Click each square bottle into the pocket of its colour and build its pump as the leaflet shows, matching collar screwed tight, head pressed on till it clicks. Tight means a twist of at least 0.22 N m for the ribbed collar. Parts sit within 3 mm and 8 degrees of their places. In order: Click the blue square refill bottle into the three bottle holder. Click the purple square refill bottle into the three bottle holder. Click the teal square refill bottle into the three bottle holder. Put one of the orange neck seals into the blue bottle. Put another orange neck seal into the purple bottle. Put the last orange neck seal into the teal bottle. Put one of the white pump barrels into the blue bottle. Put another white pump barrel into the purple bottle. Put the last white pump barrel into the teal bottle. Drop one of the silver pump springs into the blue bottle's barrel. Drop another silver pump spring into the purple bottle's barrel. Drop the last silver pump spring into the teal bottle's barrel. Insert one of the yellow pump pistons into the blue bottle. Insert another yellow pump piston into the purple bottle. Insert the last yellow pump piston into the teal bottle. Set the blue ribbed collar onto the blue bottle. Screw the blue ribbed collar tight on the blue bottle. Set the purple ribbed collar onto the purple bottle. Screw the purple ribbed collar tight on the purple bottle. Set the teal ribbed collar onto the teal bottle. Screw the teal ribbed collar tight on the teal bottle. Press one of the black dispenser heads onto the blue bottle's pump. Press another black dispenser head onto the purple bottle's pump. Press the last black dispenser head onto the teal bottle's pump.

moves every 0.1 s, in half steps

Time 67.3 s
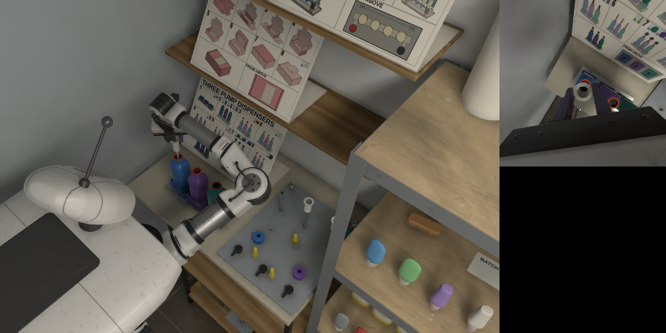C551 R433793517500595530600499505033e499754439

R499554498
R500526500
hold
hold
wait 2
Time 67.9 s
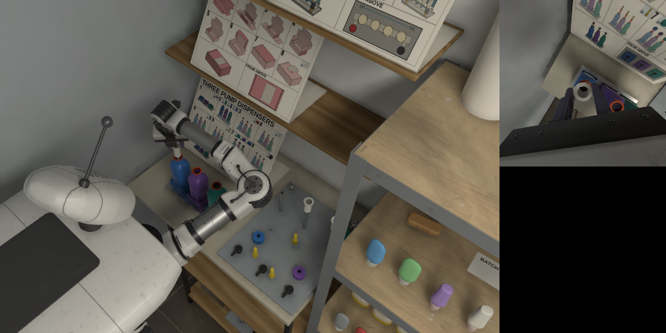C551 R433800517499595530600499506033e500757440

R500504500
R500510500500502500500
R502510499500514500500
R502506499500528500500
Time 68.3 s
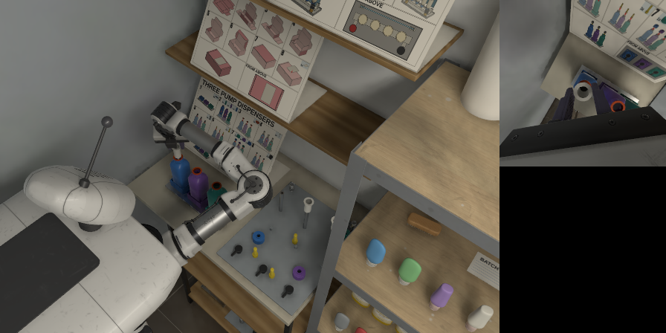C551 R433801517500595530600499501033e500757440

R500504500502536499500
R501504502500538500500
R503504501500538500500
R502504499500538500500
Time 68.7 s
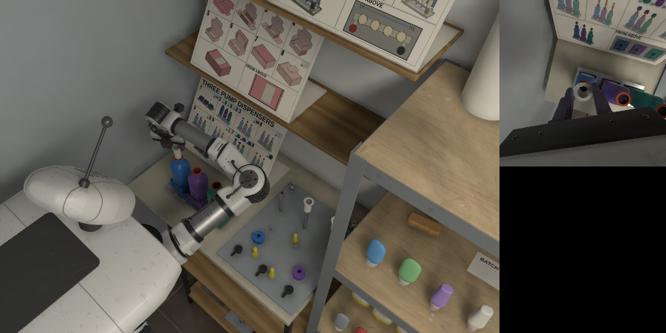C551 R433802517509595529597499475033e497753442

R502510499500534500500
R500516500500528500500
R500522500500516500500
R500528500500506500500
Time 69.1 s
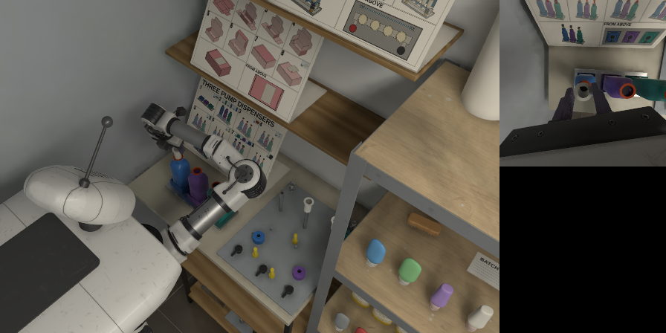C551 R433805517515595527590499456033e495751444

R500530500
R500530500
R500524500
R500516500
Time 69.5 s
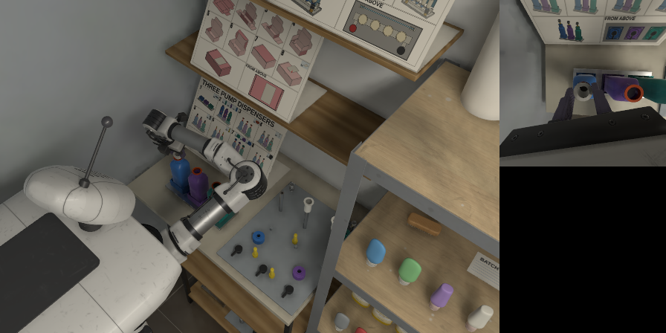C551 R433811517514595527589499455033e495753444

hold
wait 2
R500500500500500500514
R500500500500500500513
hold
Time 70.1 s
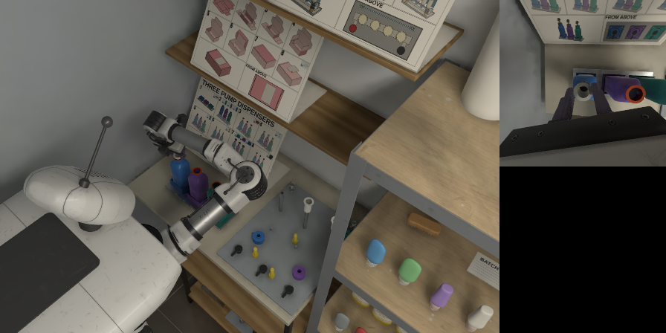C551 R433812517514595527589499455033e495754444

hold
hold
hold
hold
hold
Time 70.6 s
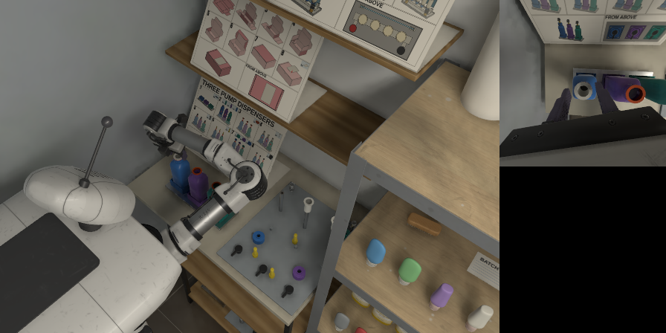C551 R433812517514595527590499455046e495754444

R504480498
R511460495
R532448484500502500500
R557446471500504500500
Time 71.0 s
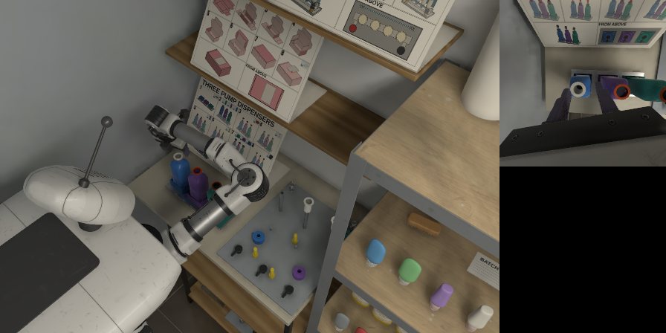C551 R438804514515595527589499455046e497751441

R580456462500506500500
R590470457500506500504
R596484454500506500500
R597490452498508501500e536520412
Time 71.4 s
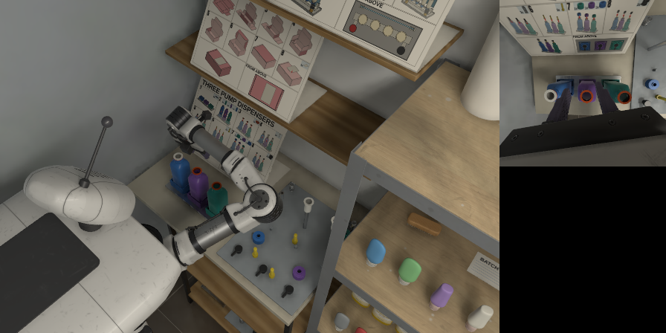C551 R457798505516595526587499451046e505751423

R597494452498508501500
R597496453500506500500
R596498454499506498500
R596500454499508498500
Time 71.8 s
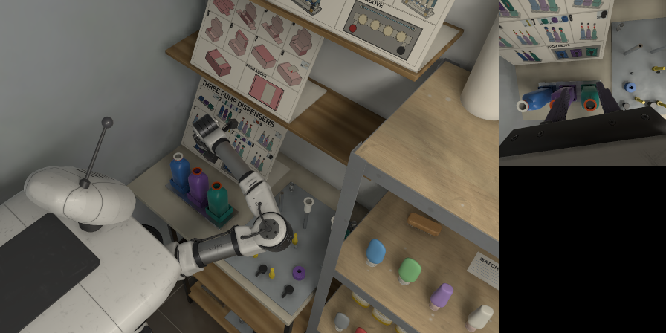C551 R477797495517595525584499447050e511756405

R597500453500508500500
R597502452500508500500
R597502452499508498500
R597502453499506498500
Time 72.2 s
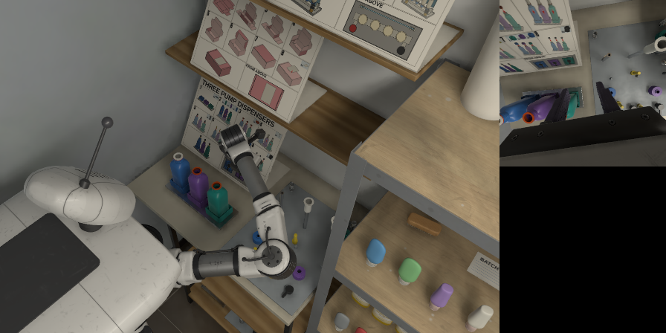C551 R498797485518595524581499442050e512760388

R597502453500506500500
R596504454500508500500
R597508456500508500500
R597510456500508500500
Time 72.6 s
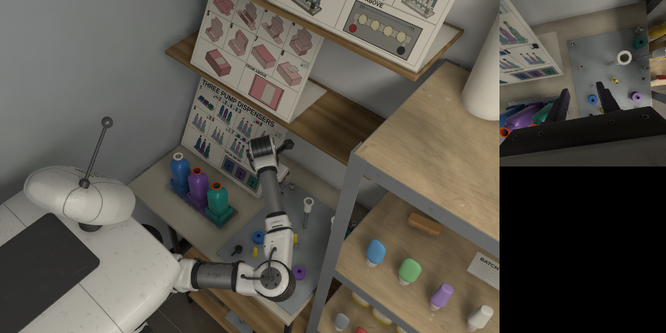C551 R518799476518595524578500438050e511765376

R599516457499508498500
R597522460499506498500
R588536469500506500500
R579548478
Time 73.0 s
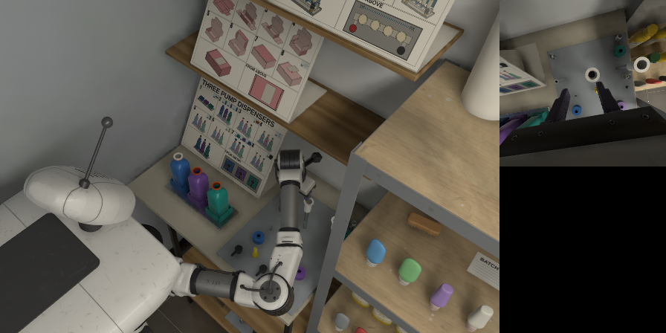C551 R538805468520595522575500434050e510770369

R551548490
R525536501499502498500
R506518504
R501506502
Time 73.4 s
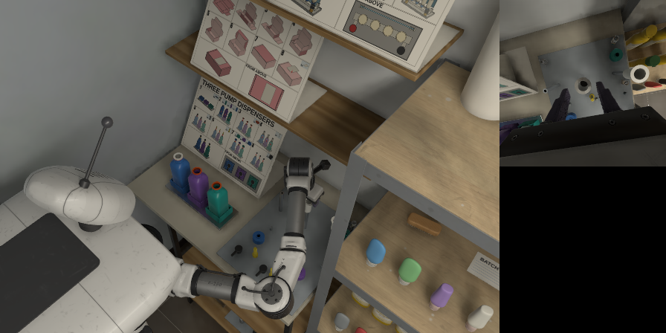C551 R543811468520595522575499434050e511774369

hold
R500500500
R501502502
R504512503502500499500
R505524506
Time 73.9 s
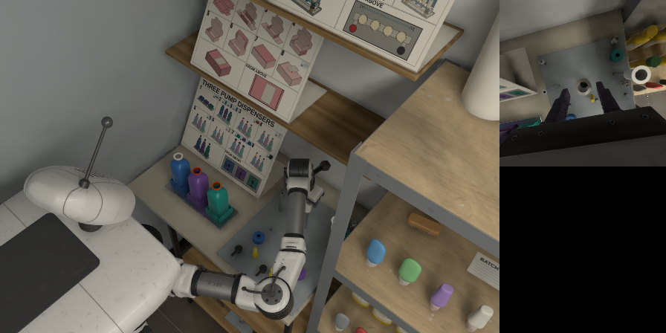C551 R543813468521595523575499434050e511774369

R507526505
R504520504
hold
hold
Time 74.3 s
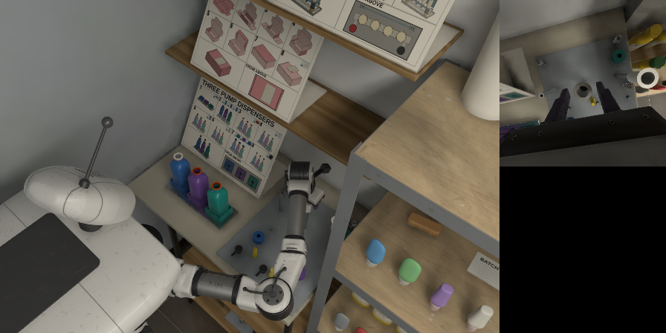C551 R544816469521595523575499434050e511777369

R500500500
R500500500500500500460
R500500500500500500460
R500500500500500500460
R500500500500500500460
R500500500500500500467
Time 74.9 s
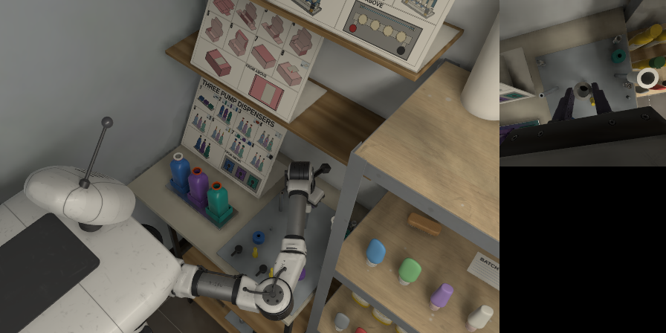C551 R544816469521595523575499434033e511777369

hold
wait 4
R500478500
R500454500
R500430500e500472509
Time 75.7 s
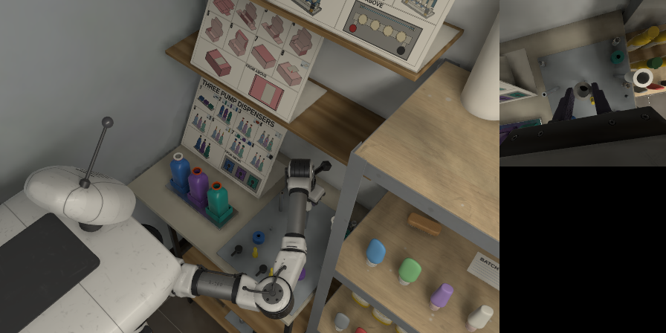C551 R544812469521595523575500434033e511774370

R500414500
R500408500
R499410498502500499500
R495426498
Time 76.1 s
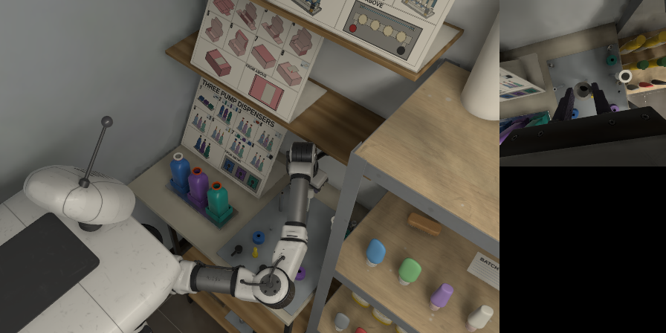C551 R544793469521595523575500434033e511766372

R487442500503498496500
R467452501508492494500
R445456503509488491500
R422458510510484493500
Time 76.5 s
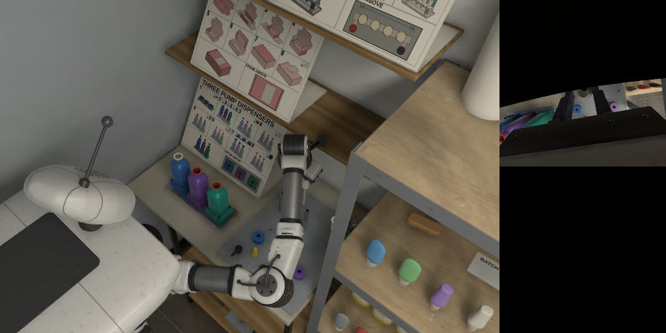C551 R538782469524593528578499437033e509761370

R406460523507478496500
R399466531504474498500
R395470537500474500500
R395472540498474501500
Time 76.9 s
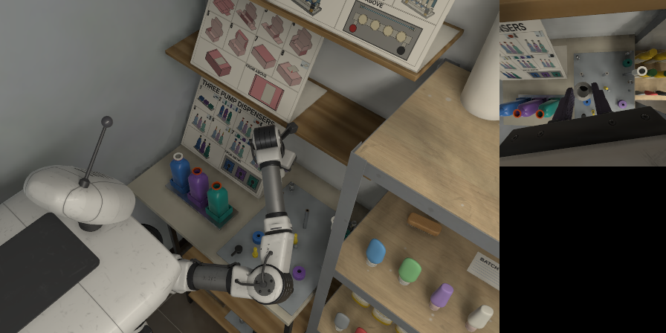C551 R517774475520591535587499451033e508758372

R396474539497472504500
R397476540497472504500
R397478540496472502500
R397480540496472502500
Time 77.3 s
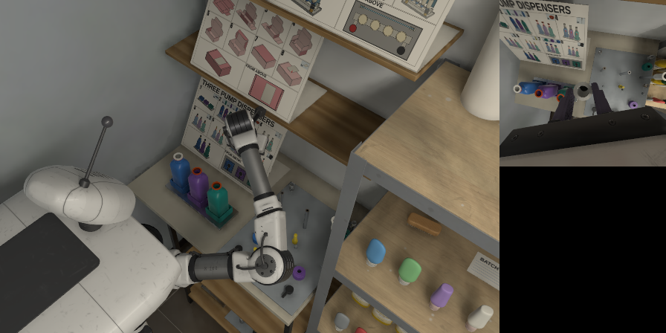C551 R495769483512592536595499470033e509752382

R397482540496472502500
R395482541496474502500
R395484541495474503500
R395490541495474503500
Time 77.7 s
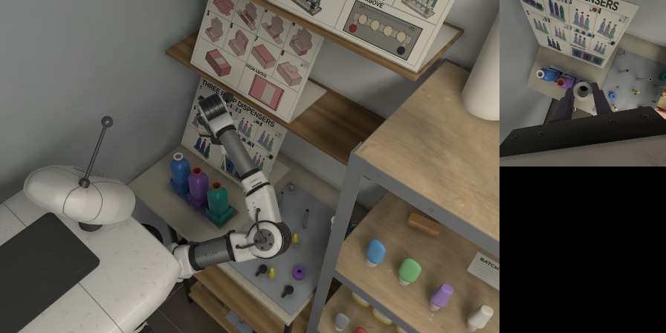C551 R473765492504594535599500489033e508747397

R400500541494474501500e489494590
R409516537496480500500e492512591
R422532532496484500500e491514576
R450538521e495512543
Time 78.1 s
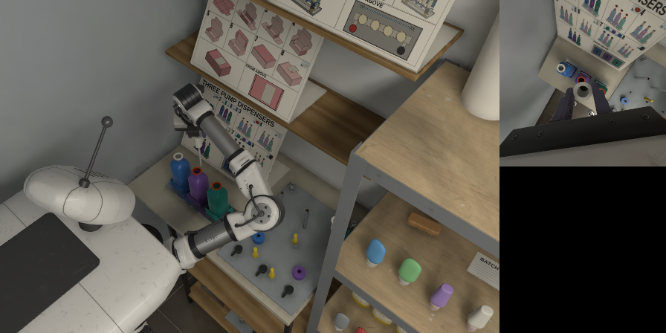C551 R453768500499595531600500504033e505747415

R477536507498496501500
R496522500
R500508500
hold
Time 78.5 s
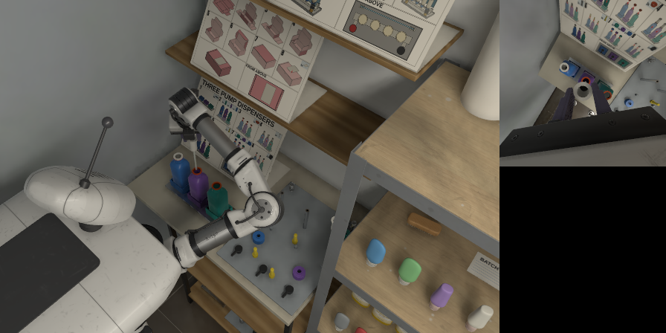C551 R450773500498595530600500506033e506749417

hold
R501502502501500497500
R499510503
R498540501
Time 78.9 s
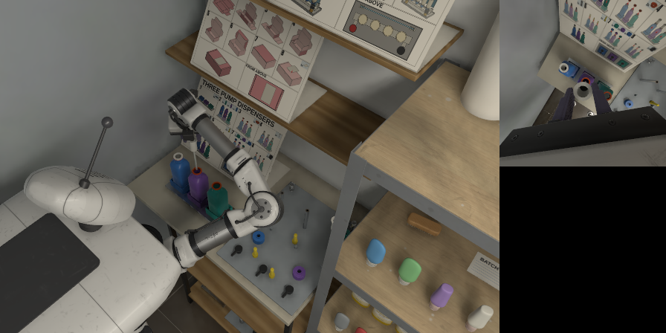C551 R450775501499595531600499506033e506749418

R500574500
R502598499
R500602500
R500582500
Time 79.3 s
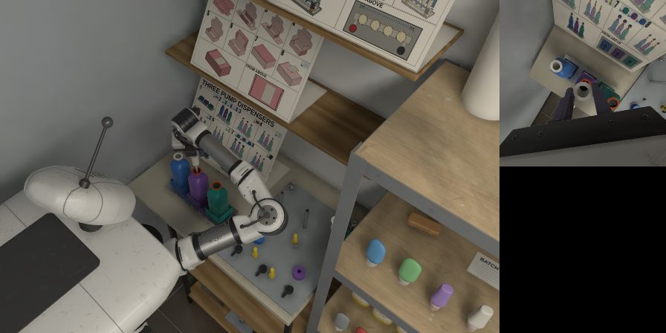C551 R450795501499595530600499506033e509757417

R500554500
R500526500
hold
hold
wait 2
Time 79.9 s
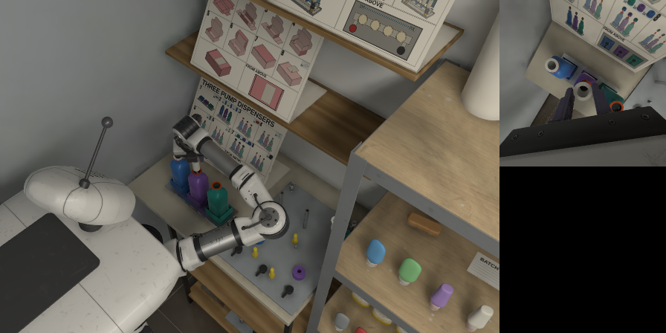C551 R450800501499595531600499506033e510760416

R500506500
R502510499500504500500
R502510499500516500500
R502506499500530500500
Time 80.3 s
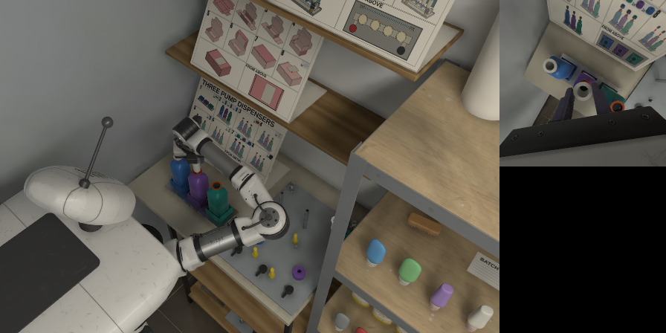C551 R450801501500595531600499501033e510760416

R500504500500536500500
R500504500500538500500
R502504499500538500500
R502504499500538500500
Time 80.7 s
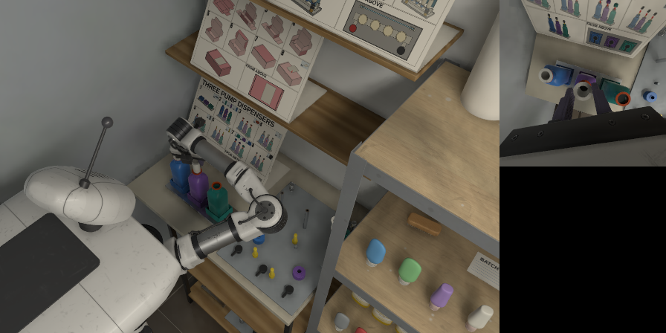C551 R451802501508595530597499478033e508755418

R500510500500534500500
R500516500500528500500
R500522500500516500500
R500528500
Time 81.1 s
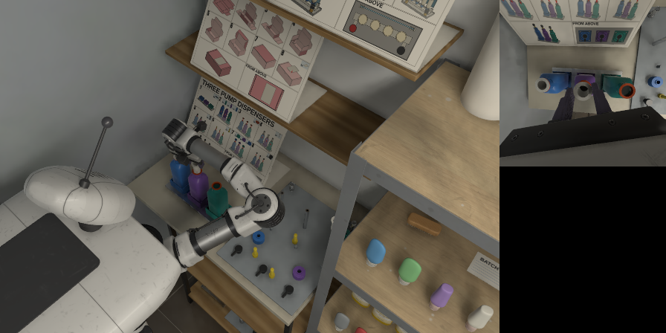C551 R451805500515595527589499455033e506752421

R500530500
R500530500
R500524500
R500516500
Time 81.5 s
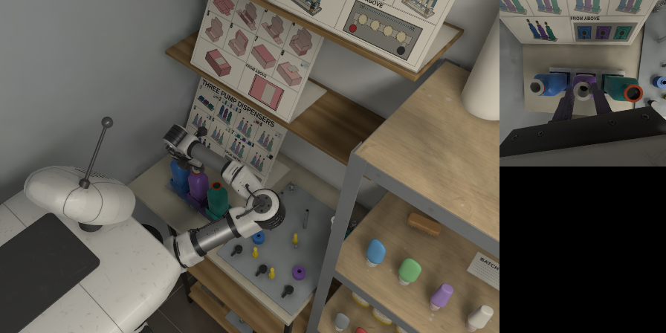C551 R451811500515595527589499455033e507754421

R500508500
hold
hold
R500500500500500500515
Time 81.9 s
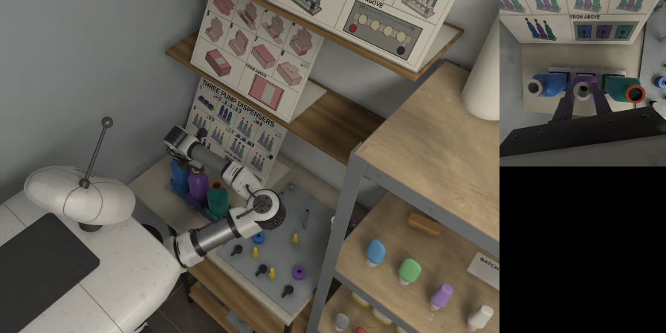C551 R451812500515595527589499455033e507755421

R500500500500500500513
hold
hold
hold
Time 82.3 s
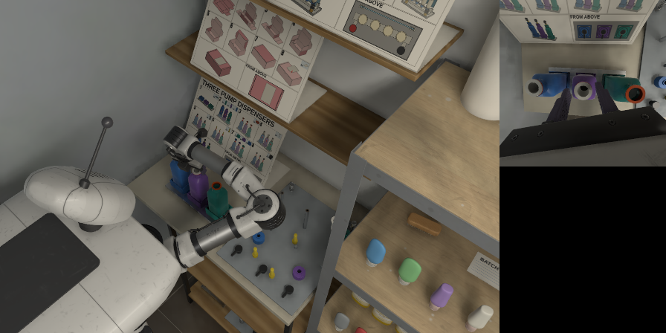C551 R451812500515595527589499455046e507755421

hold
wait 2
R502480499
R509460496500502500500
R534446483500506500500
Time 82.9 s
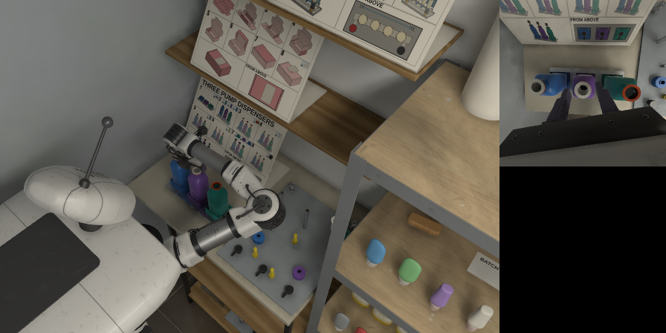C551 R451808500515595527589499455046e507753420

R562446471500510500500
R583458460500514500500
R592472456500516500504
R597484452500516500500
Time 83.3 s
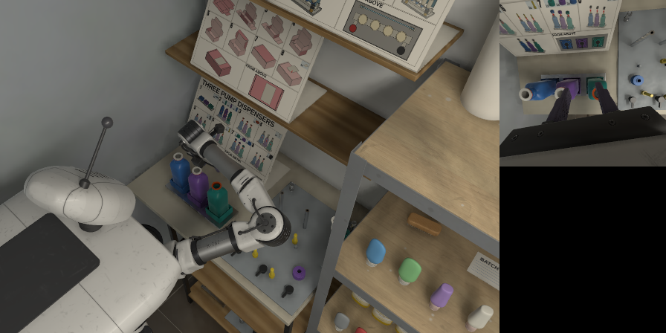C551 R465800494517595526586499448046e510752404

R598490451498516501500
R599494452498516501500
R599496452499516498500
R599498452499516498500
